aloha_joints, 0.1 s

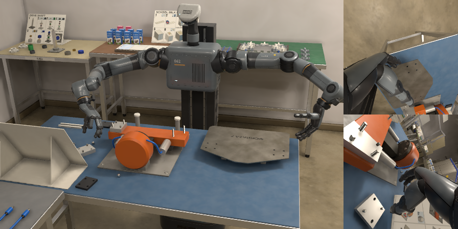R joints 28 74 -20 98 96 -57 -58, 629 -360 119, 37 -11 -92, 37 93 4, 74, tips 17 2 124, 28 92 125, 6 92 125, -13 40 67. L joints -14 96 -9 56 -35 88 -111, 436 580 160, 41 -88 -26, 10 -24 97, 96, tips 17 13 122, 29 -106 123, 6 -107 125, -18 -107 121. Torso joints 587. Base. Camera 2174 516 990, -87 -27 -41, -28 96 -3
[-0.247, 1.677, -0.148, 0.978, -0.618, 1.529, -1.937, 1.00, 0.017, 0.013, 0.122, 0.029, -0.106, 0.123, 0.006, -0.107, 0.125, -0.018, -0.107, 0.121, 0.495, 1.283, -0.355, 1.706, 1.667, -1.003, -1.004, 0.77, 0.017, 0.002, 0.124, 0.028, 0.092, 0.125, 0.006, 0.092, 0.125, -0.013, 0.040, 0.067, 0.587, 0.000, 0.000, 0.000]

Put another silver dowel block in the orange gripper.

[-0.242, 1.676, -0.153, 0.976, -0.620, 1.530, -1.936, 1.00, 0.017, 0.013, 0.122, 0.029, -0.106, 0.124, 0.006, -0.107, 0.125, -0.018, -0.107, 0.121, 0.441, 1.291, -0.380, 1.688, 1.594, -0.937, -0.903, 0.77, 0.017, 0.001, 0.124, 0.028, 0.093, 0.125, 0.006, 0.092, 0.125, -0.013, 0.040, 0.067, 0.587, 0.000, 0.000, 0.001]
